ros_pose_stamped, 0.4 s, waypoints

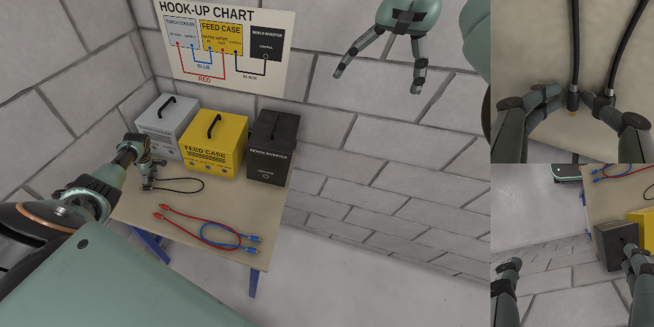R 623 3 1372, 0 0 -100, 0 100 0, 126, tips 0 -75 146, 12 74 147, -12 74 147. L 425 662 839, 0 17 -99, -87 -48 -9, 27, tips 0 22 145, 12 -22 147, -12 -22 147. Base. Camera 121 37 1604, 57 31 -76, 47 -88 0
right_pose: {position: {x: 0.6228, y: 0.0028, z: 1.3721}, orientation: {x: 0.000, y: -1.000, z: 0.001, w: 0.002}}
right_gripper: {position: 0.1261}
right_thumb: {thumb_x: 0.0000, thumb_y: -0.0749, thumb_z: 0.1456}
right_index: {index_x: 0.0115, index_y: 0.0736, index_z: 0.1467}
right_middle: {middle_x: -0.0115, middle_y: 0.0736, middle_z: 0.1467}
left_pose: {position: {x: 0.4245, y: 0.6621, z: 0.8387}, orientation: {x: -0.859, y: 0.504, z: 0.041, w: 0.075}}
left_gripper: {position: 0.0269}
left_thumb: {thumb_x: 0.0000, thumb_y: 0.0222, thumb_z: 0.1449}
left_index: {index_x: 0.0115, index_y: -0.0219, index_z: 0.1469}
left_middle: {middle_x: -0.0115, middle_y: -0.0218, middle_z: 0.1468}
base: {forward: 0.0000, left: 0.0000, turn_left: 0.000}

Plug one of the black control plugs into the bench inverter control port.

right_pose: {position: {x: 0.6235, y: 0.0042, z: 1.3715}, orientation: {x: 0.000, y: -1.000, z: 0.002, w: 0.002}}
left_pose: {position: {x: 0.4247, y: 0.6626, z: 0.8352}, orientation: {x: -0.860, y: 0.504, z: 0.040, w: 0.075}}
left_gripper: {position: 0.0172}
left_thumb: {thumb_x: 0.0000, thumb_y: 0.0181, thumb_z: 0.1460}
left_index: {index_x: 0.0115, index_y: -0.0159, index_z: 0.1469}
left_middle: {middle_x: -0.0115, middle_y: -0.0168, middle_z: 0.1468}
base: {forward: -0.0001, left: 0.0002, turn_left: 0.000}
